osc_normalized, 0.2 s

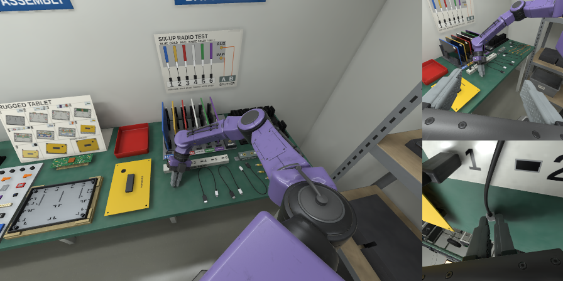R 515 -197 824, -22 55 -81, -39 -81 -44, 12. L 383 217 1187, 13 -95 -29, -98 -8 -18, 94. Base. Head -42 47. Camera 109 -54 1535, 51 -46 -73, -67 -74 0

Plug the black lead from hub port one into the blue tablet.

[0.011, -0.003, 0.164, 0.027, 0.031, -0.027, 1.00, 0.000, 0.000, 0.000, 0.000, 0.000, 0.000, -1.00, 0.000, 0.000, 0.000, 0.000, 0.000]
